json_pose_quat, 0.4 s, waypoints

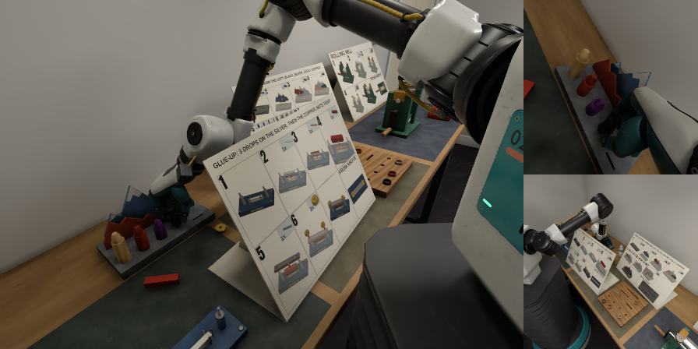R 509 -319 928, -1 1 -100, 99 -11 -1, 11, tips 15 29 124, 15 63 126, 7 45 63, -10 43 56, -22 42 51. Base. Camera 291 191 1345, 2 -85 -52, -100 0 -4
{"arm": {"position": [0.509, -0.319, 0.928], "rotation": [0.008, -0.745, -0.667, -0.001], "gripper": 0.011, "thumb": [0.015, 0.029, 0.124], "index": [0.015, 0.063, 0.126], "middle": [0.007, 0.045, 0.063], "ring": [-0.010, 0.043, 0.056], "little": [-0.022, 0.042, 0.051]}, "base": [0.000, 0.000, 0.000]}

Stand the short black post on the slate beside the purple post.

{"arm": {"position": [0.509, -0.319, 0.924], "gripper": 0.000, "thumb": [0.016, 0.039, 0.121], "index": [0.017, 0.053, 0.124], "middle": [0.006, 0.044, 0.063], "ring": [-0.010, 0.044, 0.056], "little": [-0.021, 0.042, 0.051]}}
